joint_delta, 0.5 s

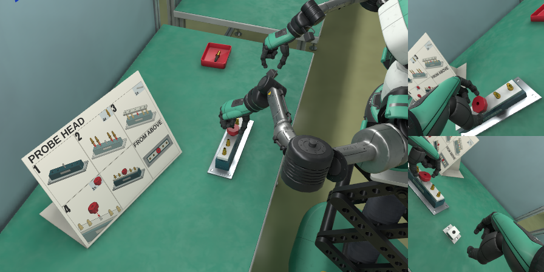R joints 102 64 -84 128 -110 70 -132, 467 -140 142, 0 0 -100, 94 34 0, 19, tips 15 23 124, 15 71 126, 6 43 74, -10 41 66, -21 39 59. L joints 120 54 -113 123 60 -69 82, 502 149 88, 0 0 -100, -100 -7 0, 26, tips 8 -19 124, 21 -75 126, 6 -44 71, -10 -41 63, -22 -40 56. Torso joints 220. Base. Camera 203 1074 1036, 28 -64 -71, -92 -40 0

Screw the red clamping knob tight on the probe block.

R500500500500500500500499t500500500i500499500m500500500r500500500l500500500 L499502499503497500501505t507503500i494496500m500501504r500501502l501502502 B500500500
